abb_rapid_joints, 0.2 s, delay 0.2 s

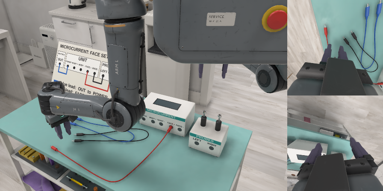R joints 17 -6 -23 81 8 -99 16, 501 -64 974, 0 0 -100, 0 -100 0, 94. L joints -9 -4 68 94 -52 -79 30, 182 550 870, 6 6 -100, 73 -68 0, 26. Torso joints 627. Base. Camera -560 128 1549, 83 10 -55, 10 -99 -4
T_ROB_R: MoveAbsJ [16.9,-5.9,-22.8,81.1,8.1,-99.0,15.5], vmax, fine, tool0;
T_ROB_R: g_MoveTo 94.0;
T_ROB_L: MoveAbsJ [-9.2,-4.0,68.5,94.3,-51.6,-78.5,30.2], vmax, fine, tool0;
T_ROB_L: g_MoveTo 25.9;
Set_torso [627.2];
Set_base [0.0,0.0,0.0];

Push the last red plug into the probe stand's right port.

T_ROB_L: MoveAbsJ [-10.3,3.2,66.8,83.5,-42.5,-72.6,31.7], vmax, fine, tool0;
Set_base [0.1,-0.1,0.0];
